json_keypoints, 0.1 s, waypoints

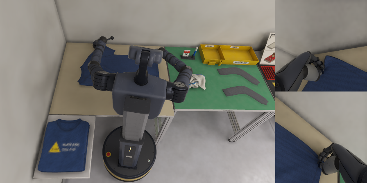R 710 -104 15, 5 1 -100, 99 16 5, 3, tips 16 43 120, 21 58 124, 4 64 125, -13 56 122, -28 58 109. L 720 424 15, 3 2 -100, -75 -66 -4, 0, tips 16 -49 120, 21 -58 125, 4 -56 123, -13 -54 122, -28 -56 109. Base. Camera -618 9 1338, 57 0 -82, 12 -99 9
{"right": {"points": [704.2, -105.0, 134.4, 698.9, -106.0, 14.0, 721.3, -102.3, 15.1], "thumb": [16.2, 43.2, 120.5], "index": [21.1, 57.6, 124.0], "middle": [4.0, 64.3, 125.5], "ring": [-12.8, 56.4, 121.7], "little": [-27.7, 58.3, 109.3]}, "left": {"points": [716.0, 421.5, 134.7, 712.6, 417.9, 14.4, 727.7, 431.0, 15.3], "thumb": [15.8, -48.6, 119.9], "index": [20.8, -57.5, 125.0], "middle": [4.0, -55.8, 123.5], "ring": [-12.6, -54.0, 121.8], "little": [-27.8, -55.9, 109.0]}, "base": [0.0, 0.0, 0.000]}

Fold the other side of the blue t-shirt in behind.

{"right": {"points": [702.9, -106.3, 126.0, 696.7, -107.3, 5.8, 716.5, -104.1, 6.4], "thumb": [16.2, 47.2, 119.5], "index": [20.9, 54.4, 123.0], "middle": [4.0, 56.3, 123.5], "ring": [-12.8, 56.3, 121.7], "little": [-27.6, 58.0, 109.4]}, "left": {"points": [716.1, 420.3, 129.8, 711.4, 416.3, 9.5, 726.5, 429.4, 10.2], "thumb": [16.1, -50.9, 119.1], "index": [20.3, -51.0, 122.9], "middle": [4.0, -54.3, 123.1], "ring": [-12.6, -53.0, 121.8], "little": [-27.7, -55.4, 109.0]}}
